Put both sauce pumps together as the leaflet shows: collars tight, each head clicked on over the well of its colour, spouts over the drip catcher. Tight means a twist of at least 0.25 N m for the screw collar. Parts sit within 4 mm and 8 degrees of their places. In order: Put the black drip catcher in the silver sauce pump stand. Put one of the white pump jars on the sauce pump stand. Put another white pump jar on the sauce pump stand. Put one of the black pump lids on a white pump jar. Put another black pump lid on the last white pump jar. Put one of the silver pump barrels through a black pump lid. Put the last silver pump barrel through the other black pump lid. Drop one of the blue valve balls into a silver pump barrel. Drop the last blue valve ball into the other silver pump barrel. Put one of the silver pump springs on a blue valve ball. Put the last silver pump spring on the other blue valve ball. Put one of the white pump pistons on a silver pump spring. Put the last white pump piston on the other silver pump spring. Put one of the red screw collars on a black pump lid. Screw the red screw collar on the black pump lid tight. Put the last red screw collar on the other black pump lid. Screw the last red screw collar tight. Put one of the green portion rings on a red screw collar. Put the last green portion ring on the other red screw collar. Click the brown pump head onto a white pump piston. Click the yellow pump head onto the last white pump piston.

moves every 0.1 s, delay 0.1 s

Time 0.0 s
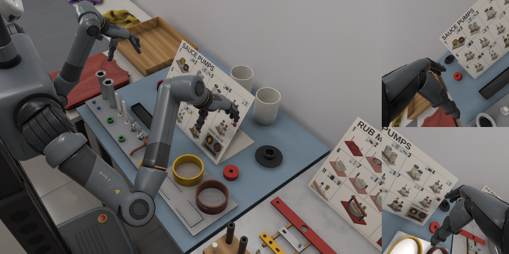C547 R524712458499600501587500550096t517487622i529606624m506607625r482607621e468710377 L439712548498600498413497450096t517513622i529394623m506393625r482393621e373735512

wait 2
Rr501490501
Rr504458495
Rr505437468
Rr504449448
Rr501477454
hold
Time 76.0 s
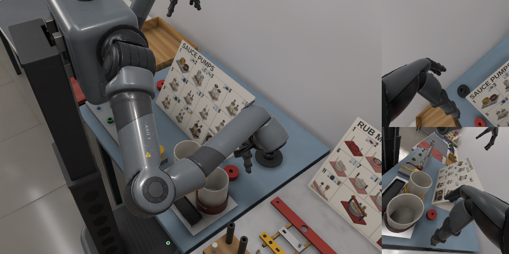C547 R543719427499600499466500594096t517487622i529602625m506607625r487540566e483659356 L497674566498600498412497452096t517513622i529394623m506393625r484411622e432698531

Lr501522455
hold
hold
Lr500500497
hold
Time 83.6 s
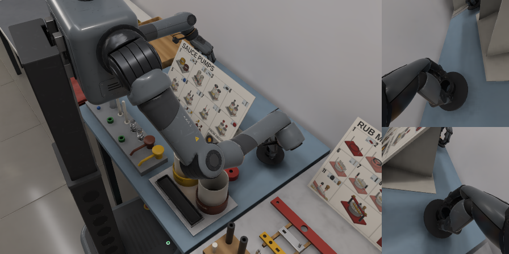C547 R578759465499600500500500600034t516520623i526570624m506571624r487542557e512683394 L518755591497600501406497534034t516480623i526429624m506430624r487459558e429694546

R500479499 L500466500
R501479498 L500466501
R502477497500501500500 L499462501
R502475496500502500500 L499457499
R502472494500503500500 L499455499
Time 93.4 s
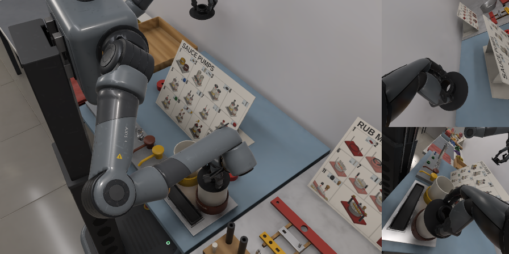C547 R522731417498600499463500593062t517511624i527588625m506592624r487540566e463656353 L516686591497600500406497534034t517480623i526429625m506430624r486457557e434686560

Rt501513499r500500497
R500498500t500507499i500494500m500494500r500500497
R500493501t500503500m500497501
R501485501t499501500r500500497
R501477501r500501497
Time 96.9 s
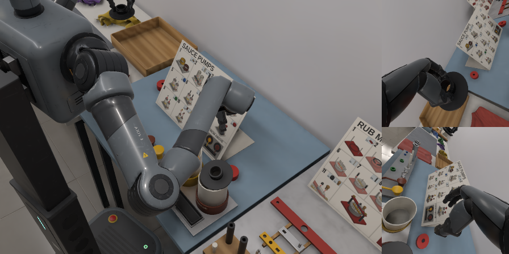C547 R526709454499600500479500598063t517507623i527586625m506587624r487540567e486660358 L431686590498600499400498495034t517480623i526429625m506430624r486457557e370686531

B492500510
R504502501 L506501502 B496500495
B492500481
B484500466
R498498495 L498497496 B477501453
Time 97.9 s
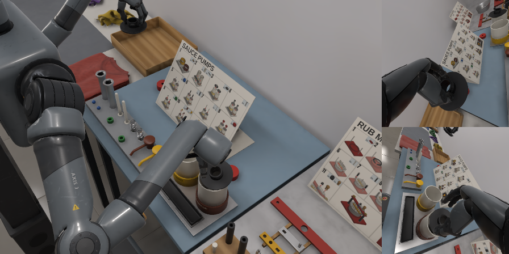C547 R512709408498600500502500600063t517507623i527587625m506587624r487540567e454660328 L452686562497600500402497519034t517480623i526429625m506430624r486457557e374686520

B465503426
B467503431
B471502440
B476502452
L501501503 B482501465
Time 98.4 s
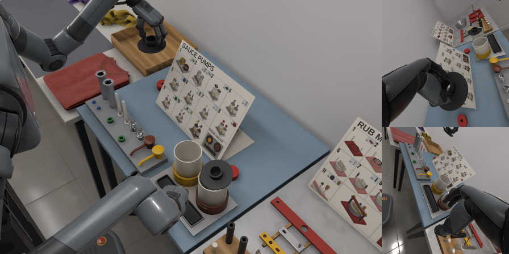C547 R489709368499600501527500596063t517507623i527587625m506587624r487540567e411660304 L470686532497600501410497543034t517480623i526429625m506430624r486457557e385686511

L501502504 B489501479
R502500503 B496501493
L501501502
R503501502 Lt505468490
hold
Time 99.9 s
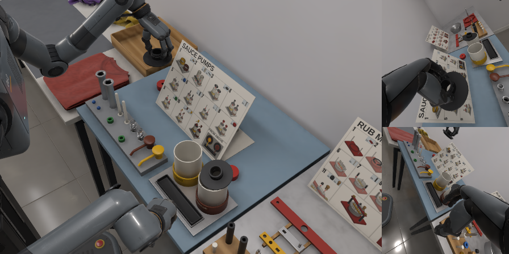C547 R484709361498600501532500595063t517507623i527587625m506587624r487540567e399660300 L477691516497600501412497547034t518480624i526429625m506430624r486457557e386689504

L514516462t503468489
L515516462500499500500
L514516461
L514516460500499500500e504507480
L515516460
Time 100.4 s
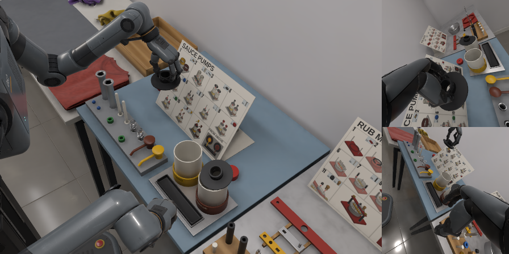C547 R484709361498600500532500595063t517507623i527587625m506587624r487540567e399660300 L484700495497600501411497545034t518480623i526429625m506430624r486457557e388692495

L515515460
L514515460500499500500e503500496
L513515461
L512516462499499500500e504499500
L512515461t502468490e506498501
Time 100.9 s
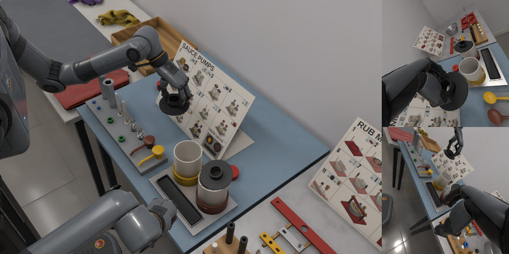C547 R484709361498600500532500595063t517507623i527587625m506587624r487540567e399660300 L491708476496600501410496544033t518480623i526429625m506430624r486457557e390693491

L513516462
L513515461500499499500e511496498
L513515462
L510515470500499500500e511496500
L508513477e510495503
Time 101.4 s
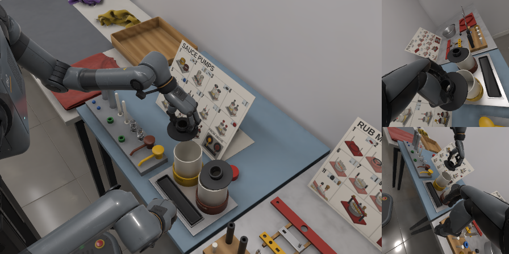C547 R484709361498600501532500595063t517507623i527587625m506587624r487540567e399660300 L499716455496600500410496543033t516480623i526429624m506430624r486457557e395691489

L505512486
L503511492
L502510494e501499501
L502510494e502497505
L503510496
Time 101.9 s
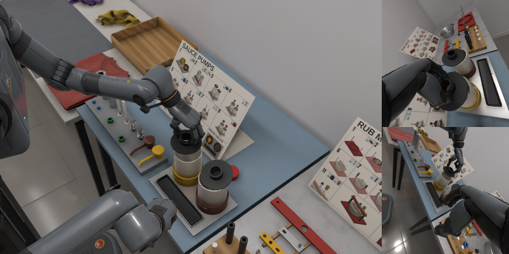C547 R484709361498600501532500595063t517507623i527587625m506587624r487540567e399660300 L501723448496600500410496543033t516480623i526429624m506430624r486457557e399690490

L503510496e503498504
L502509496
L501506498t505468490
L501503499
hold
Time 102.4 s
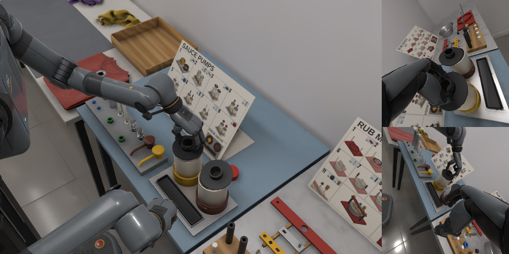C547 R484709361498600501532500595063t517507623i527587625m506587624r487540567e399661300 L502727447496600500410496543033t517480623i526429625m506430624r486457557e400689491

hold
hold
L500500500
L500501500
L500502501
L500503501
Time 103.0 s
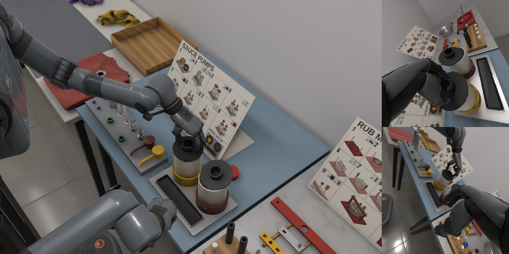C547 R484709361498600501532500595063t517507623i527587625m506587624r487540567e399660300 L502728447496600500410496543033t517480623i526429625m506430624r486457557e400689490

L500503501
L500504500
L499504500
L499504500
L500504500
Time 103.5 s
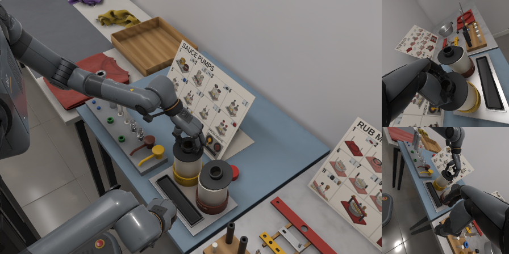C547 R484709361498600501532500595063t517507623i527587625m506587624r487540567e399660300 L502730447496600500410496543033t517480623i526429625m506430624r486457557e399689490

L500504500
L500503500
L499503500
L500503500
hold
hold
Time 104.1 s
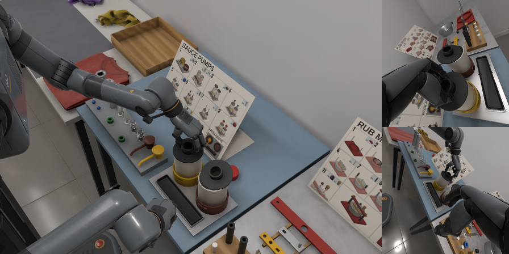C547 R484709361499600501532500595063t517507623i527587625m506587624r487540567e399660300 L502731447497600500410497543033t517480623i526429624m506431624r486457557e399690490

Lt502475494i499513497m500512496
Lt501491499i500505499m500504499
Lt500501500i500499500m500499500
L499504501t500501500
Lt500501500i500498500m500498500
L499503501t500501500i500497500m500498500
Lt500505500i501494500m500494500r500501501
Lt500510500i501487500m500487500r500501505
Lt500513500i502484500m500484500r500503507
Lt500511500i501485500m500486500r500502507
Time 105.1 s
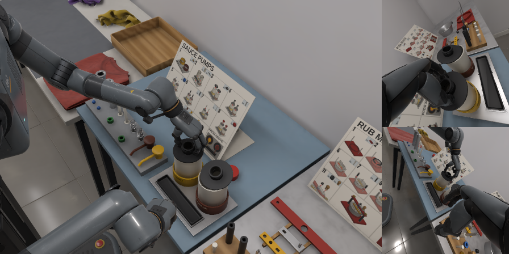C547 R484709361499600501532500595063t517507623i527587625m506587624r487540567e399660300 L502731447497600500410497543052t517489624i527420624m506420624r487458560e399690490

Li501490500m500490500r500501505
Lt499500500i500496500
Lt500497500i500501500m500499501r500500502
Lt500485500i499508501m500507501r500500499
Lt501474498i499514500m500513499r500500497
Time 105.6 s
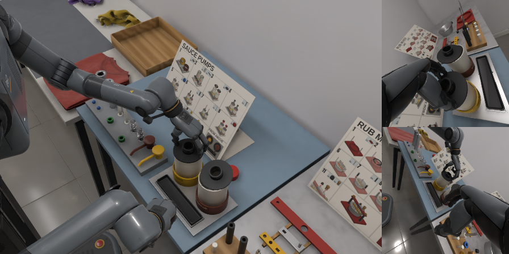C547 R484709361499600501532500595063t517507623i527587625m506587624r487540567e399660300 L502731447497600500410497543070t517496623i528408624m506411624r487460566e399690490

Lt502466494i499518499m500518497
Lt502477495i499515498m500513498r500500497
Lt501486497i499510499m500509500r500500497
L501502500t500493499i500506500m500507501
L501498500t500496499i500504500m500504500r500500497
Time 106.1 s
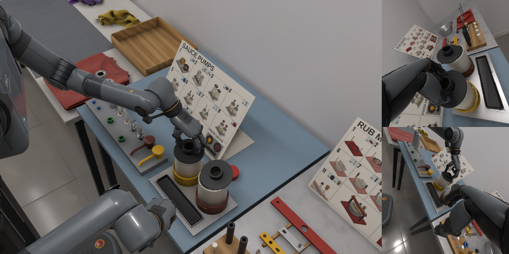C547 R484709361499600501532500595063t517507623i527587625m506587624r487540567e399660300 L502731447497600500410497543035t518476623i526423624m506425623r487460561e399690490

L500492500t500498500i500501500m500502500
L500482500t500499500i500499500m500501500r500499497
L499473501t499500500r500499499
L493472508500499500500t500501500i500499500m500501500r500499500
L486476516t500499500i500502500m500502500r500500502
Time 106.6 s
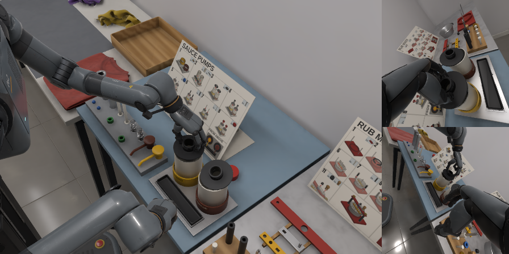C547 R484709361498600501532500595063t517507623i527587625m506587624r487540567e399661300 L502724447496600500410497543038t517478623i526423625m506425624r487459558e400689491

L478485525500498500500t500499500r500500503
L472494531500497500500t500510500i501494500m500494500r500500504
L469498534500497500500t500507500i500497500m500494500r500500506
L467499534500498501500t500511500i501492500m500490500r500501505
L468499534500498501500t500507500m500493500r500501504
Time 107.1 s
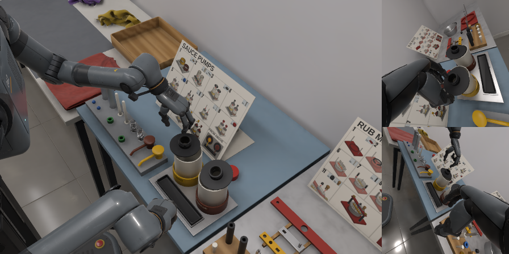C547 R484709361498600501532500595063t517507623i527587625m506587624r487540567e399660300 L489717462497600500408498538048t517485623i527420625m506421624r487459564e384691501

L470499535500497501500
L471500534500497500500
L471500533500498500500
L470499534500498501500
L470498534501497501500
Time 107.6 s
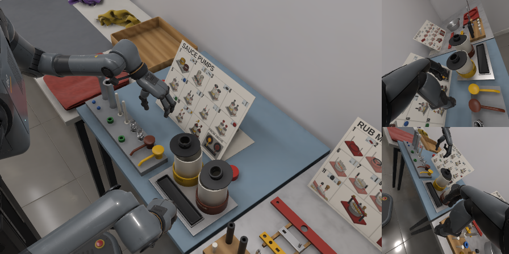C547 R484709361498600501532500595063t517507623i527587625m506587624r487540567e399660300 L472717480497600499406498534060t517491623i527415625m506415624r487460567e364689509

L469498534501497500500
L468498533500497500500
L468497533500497501500
L469497534500497501500
L469498534
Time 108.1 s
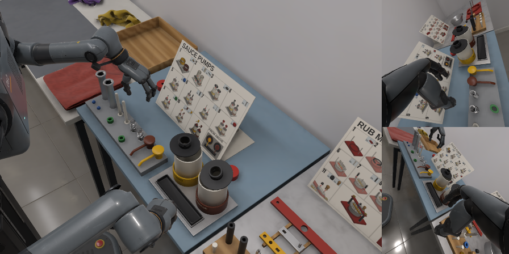C547 R484709361498600501532500595063t517507623i527587625m506587624r487540567e399661300 L457715497497600500404497529060t517491623i527415625m506415624r487460567e348683512

L469500535500498500500
L470500534500497500500e469486495
L470500533500497501500
L470500532501497501500
L470501532501497500500
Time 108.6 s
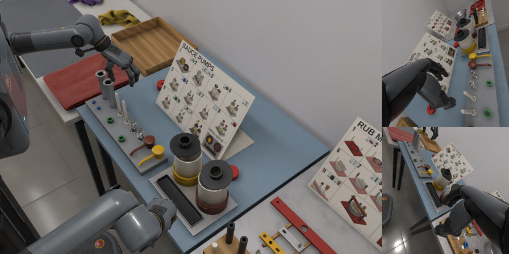C547 R484709361498600501532500595063t517507623i527587625m506587624r487540567e399660300 L439715517497600499403497524060t517491623i527415625m506415624r487460567e327673511

L473503529
L477506525500498500500
L483508518
L488510512
L491512508
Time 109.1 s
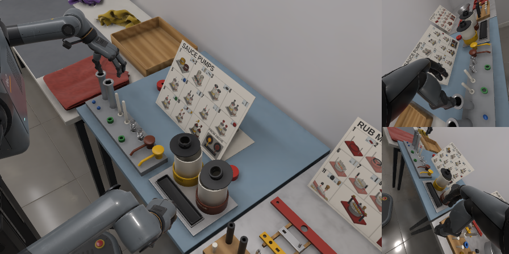C547 R484709361498600501532500595063t517507623i527587625m506587624r487540567e399660300 L426717530498600500402498521060t517491623i527415625m506415624r487460567e319669507

L492513506
L494512504
L495509503
L497505501
L499502500
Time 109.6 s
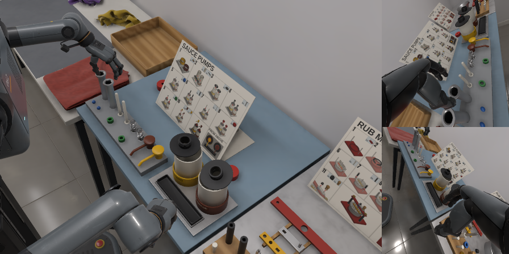C547 R484709361498600501532500595063t517507623i527587625m506587624r487540567e399660300 L423723532498600500402498521060t517491623i527415625m506415624r487460567e318669506

hold
hold
L500503500
L500506500
L500510500
L500513500
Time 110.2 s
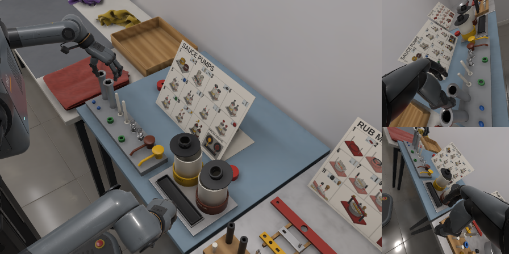C547 R484709361498600501532500595063t517507623i527587625m506587624r487540567e399660300 L423725532497600500402498521060t517491623i527415625m506415624r487460567e318670505

L500515500
L500514500
L500511500
L500508500
L500504500
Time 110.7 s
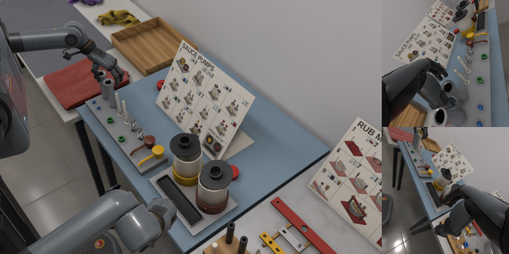C547 R484709361498600501532500595063t517507623i527587625m506587624r487540567e399660300 L423732532497600500402498521060t517491623i527415625m506415624r487460567e319671505

hold
hold
Lt500495500i500503500m500503500
Lt500493500i500505500m500505500
hold
Lt500495500i500505500m500505500
